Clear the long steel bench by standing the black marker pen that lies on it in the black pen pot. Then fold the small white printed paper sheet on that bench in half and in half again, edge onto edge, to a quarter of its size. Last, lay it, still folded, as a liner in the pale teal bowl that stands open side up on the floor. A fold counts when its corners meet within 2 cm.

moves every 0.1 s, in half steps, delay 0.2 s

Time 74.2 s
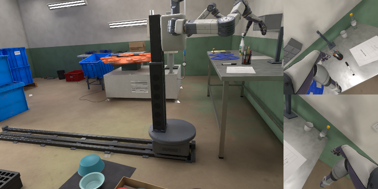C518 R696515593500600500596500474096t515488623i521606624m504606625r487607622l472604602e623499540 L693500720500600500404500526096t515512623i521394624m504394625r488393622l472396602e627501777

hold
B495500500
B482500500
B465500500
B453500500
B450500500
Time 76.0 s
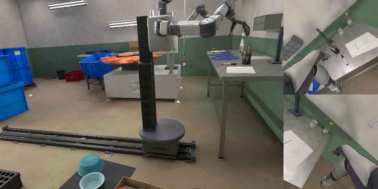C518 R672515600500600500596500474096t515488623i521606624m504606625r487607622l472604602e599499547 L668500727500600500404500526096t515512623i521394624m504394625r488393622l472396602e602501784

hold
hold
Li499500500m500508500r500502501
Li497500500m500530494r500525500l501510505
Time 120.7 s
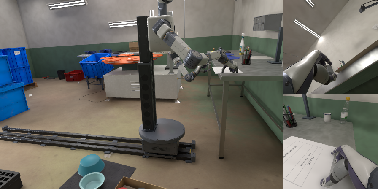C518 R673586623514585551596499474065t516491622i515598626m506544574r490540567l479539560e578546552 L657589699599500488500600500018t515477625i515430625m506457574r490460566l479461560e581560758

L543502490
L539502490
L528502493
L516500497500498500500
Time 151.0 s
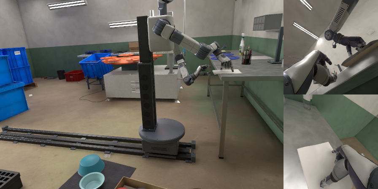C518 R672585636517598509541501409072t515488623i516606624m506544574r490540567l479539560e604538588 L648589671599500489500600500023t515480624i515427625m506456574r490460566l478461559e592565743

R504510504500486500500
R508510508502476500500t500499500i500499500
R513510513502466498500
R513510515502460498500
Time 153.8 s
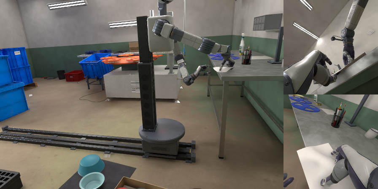C518 R678586658486594531590499543064t515491623i516596626m506544574r490540567l479539560e606528574 L648589671599500489500600500023t515480624i515427625m506456574r490460566l478461559e592565743

hold
Ri500497501
hold
hold
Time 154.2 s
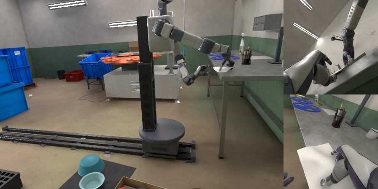C518 R678586658486594531590499544064t516491623i515597626m506544574r490540567l479539560e606528574 L648589671599500489500600500023t515480624i515427625m506456574r490460566l478461559e592565743

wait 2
R496506500t500501500
R496496500i499498500
R498480500i499499500
R498464496500500504500t499497501
R487454483504498504500t499496500i500507498
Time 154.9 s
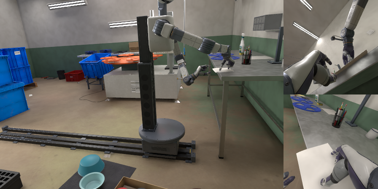C518 R678586658485594531590500544062t516492623i515595626m506544574r490540567l479539560e606528574 L648589671599500489500600500023t515480624i515427625m506456574r490460566l478461559e592565743

R470458466506496506500t500496500i501509498e487480449
R451466445509492510500i500509498
R437472431513490513500i500505499
R432476422515490515500
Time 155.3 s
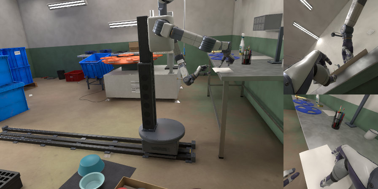C518 R674578654482593532589502545070t515488623i515603624m506544574r490540567l479539560e606525568 L648589671599500489500600500023t515480624i515427625m506456574r490460566l478461559e592565743

R428476420515490515500
R430478424513490515500
R435480431513492513500e441496433
R449484443511494511500
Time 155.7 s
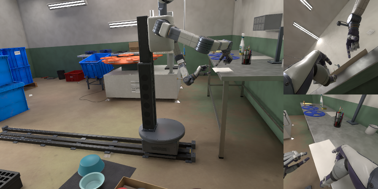C518 R660573639472587540586505551072t515488623i515606624m506544574r490540567l479539560e596524552 L648589671599500489500600500023t515480624i515427625m506456574r490460566l478461559e592565743

R464488460508494508500
R481496481
R494498494502498502500
R500500500
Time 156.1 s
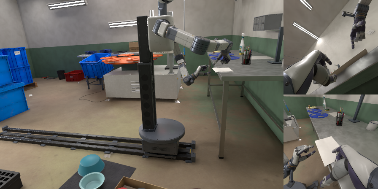C518 R651570630465583544584507555072t515488623i515606624m506544574r490540567l479539560e586524541 L648589671599500489500600500023t515480624i515427625m506456574r490460566l478461559e592565743

hold
hold
R498512498 L504500498500504500500
R496524498 L508500498500508500500
R492542498 L508500498500508500500
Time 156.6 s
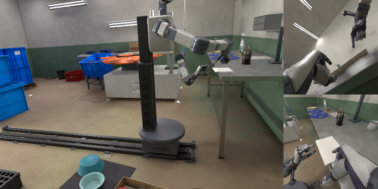C518 R651569629464582544583507555072t515488623i515606624m506544574r490540567l479539560e585524541 L648589671599500489500600500023t515480624i515427625m506456574r490460566l478461559e592565743

R490554497 L506500498500506500500
R490556497 L504500496500504500500
R492552498 L504498498
R496540498 L510500497
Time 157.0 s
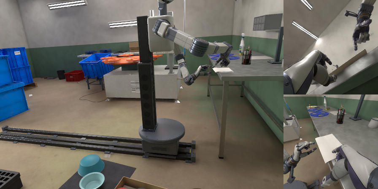C518 R649576629464582544583507555072t515488623i515606624m506544574r490540567l479539560e584527541 L650589671599500484500600500023t515480624i515427625m506456574r490460566l478461559e594564743

R498534500 L520500495
R500524500 L532500492
R500518500 L536500492
L530500494
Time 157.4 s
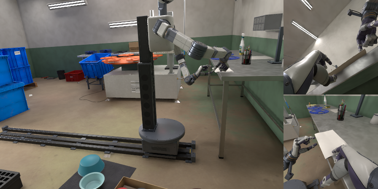C518 R648585628464582544583507555072t515488623i515606624m506544574r490540567l479539560e582532543 L652589670599500483500600500023t515480624i515427625m506456574r490460566l478461559e595564743

L520500495
L512500499
Ri498499500
hold
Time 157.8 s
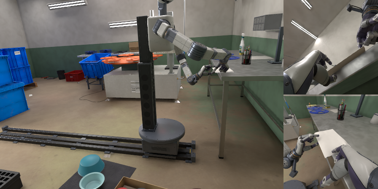C518 R649586629465582544583506555072t515488623i517606624m506544574r490540567l479539560e582533543 L657589669599500483501600500023t515480624i515427625m506456574r490460566l478461559e597564741

hold
Ri497499500
Ri497498500
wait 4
Ri497497501 L500500500
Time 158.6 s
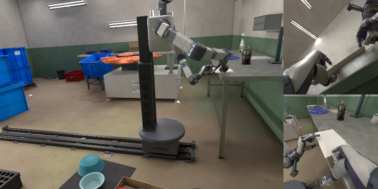C518 R649586629465583545583505555073t515488623i516607623m506544574r490540567l479539560e582533543 L658589669599500483500600500023t515480624i515427625m506456574r490460566l478461559e597564741

Lt500495500i500505500
hold
Ri497497500 Lt500495500
Ri497496500 Lt500496500i500505500
Lt500497500i500505500
Ri497495501 Lt500497500i500505500
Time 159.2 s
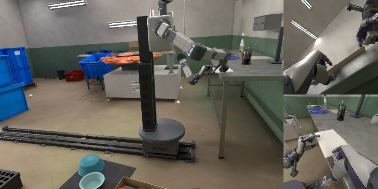C518 R649586629465582545583505555072t515488623i516606624m506544574r490540567l479539560e582533543 L658589669599500483500600500016t515475624i515431625m506457574r490460566l478461559e597564741

Ri497493502 Lt500496500i500505500
Ri497491503 Li500505500
Ri498489503 Lt500496500i501505500
Ri498488503 Lt500496500i501505500
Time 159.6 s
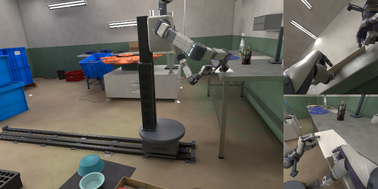C518 R649586629465582545583505555072t515488623i515606623m506544574r490540567l479539560e582533543 L658589669599500483500600500010t515472624i515437625m506457574r490460566l478461559e597564741

Ri498489502 Lt500496500i501505500
Ri498490502 Lt500496500i500505500
Ri498490502 Lt500496500i500505500
Lt500496500i501505500
